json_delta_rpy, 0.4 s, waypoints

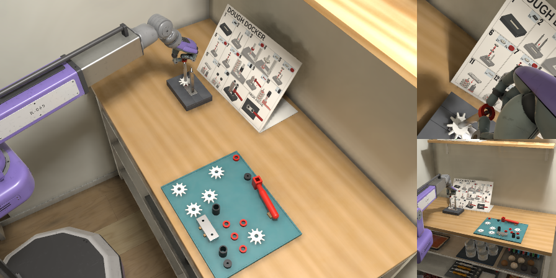R 822 -27 146, -6 8 -99, 96 -25 -8, 2, tips 18 31 104, 19 63 104, 7 33 76, -8 29 69, -17 31 61. Base. Camera 29 -940 1172, 45 44 -78, 70 -71 0

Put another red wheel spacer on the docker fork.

{"arm": {"position": {"x": 0.0, "y": 0.0, "z": -12.0}, "rotation": {"roll": 0.0, "pitch": -0.1, "yaw": 0.0}, "grip": 0.00, "thumb": {"thumb_x": -0.2, "thumb_y": 2.0, "thumb_z": -1.5}, "index": {"index_x": 0.5, "index_y": -3.5, "index_z": -1.3}, "middle": {"middle_x": 0.0, "middle_y": 0.0, "middle_z": -0.1}, "ring": {"ring_x": -0.3, "ring_y": -0.4, "ring_z": -0.2}, "little": {"little_x": 0.6, "little_y": 0.2, "little_z": 0.8}}}
